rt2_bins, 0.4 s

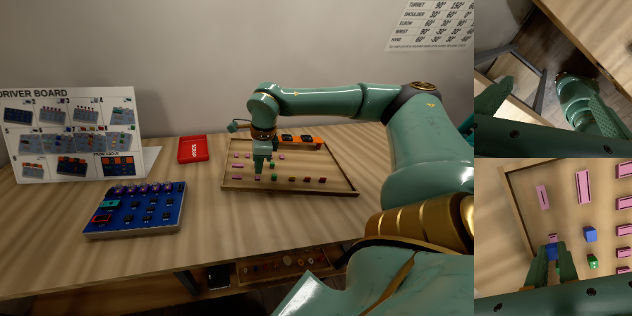R 432 -331 64, 0 0 -100, 75 -66 0, 15. L 452 359 237, 0 0 -100, 0 -100 0, 110. Base. Head -38 40. Camera 182 -52 412, 61 -47 -64, -61 -79 0

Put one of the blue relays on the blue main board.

0 134 146 147 128 128 129 255 128 128 128 128 128 128 0 128 128 128 128 128
